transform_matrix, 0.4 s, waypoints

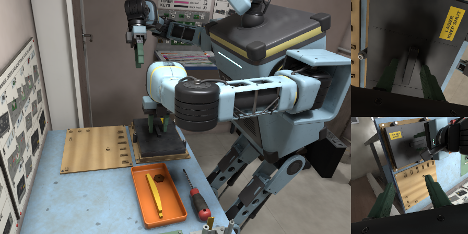R 426 -185 1095, 1 53 -85, 1 85 53, 54. L 386 -12 906, 0 0 -100, -100 2 0, 40. Base. Camera 599 758 1399, -30 -82 -48, -95 29 9
right matrix: -1.000 0.015 0.011 0.426 0.018 0.849 0.529 -0.185 -0.002 0.529 -0.849 1.095; gripper: 0.054
left matrix: -0.023 -1.000 0.000 0.386 -1.000 0.023 0.001 -0.012 -0.001 0.000 -1.000 0.906; gripper: 0.040
base: 0.000 0.000 0.000

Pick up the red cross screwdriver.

right matrix: -1.000 0.014 0.013 0.426 0.018 0.848 0.529 -0.114 -0.003 0.530 -0.848 1.125
left matrix: -0.014 -1.000 -0.004 0.382 -1.000 0.014 -0.007 0.030 0.007 0.004 -1.000 0.950; gripper: 0.053
